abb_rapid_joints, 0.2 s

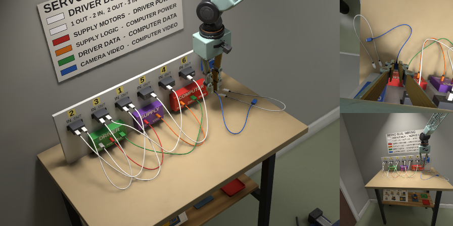R joints 61 30 102 -1 48 29, 384 -659 116, -1 -2 -100, 100 0 -1, 15. Torso joints 61. Base. Camera 1314 474 1198, -41 -65 -64, -81 59 -8
MoveAbsJ [61.4,29.7,101.6,-1.2,48.0,29.5], vmax, fine, tool0;
g_MoveTo 14.9;
Set_torso [60.6];
Set_base [0.0,0.0,0.0];

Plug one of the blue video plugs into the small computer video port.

MoveAbsJ [61.9,31.7,101.7,-1.1,45.3,28.9], vmax, fine, tool0;
g_MoveTo 0.0;
Set_base [0.1,0.1,0.0];
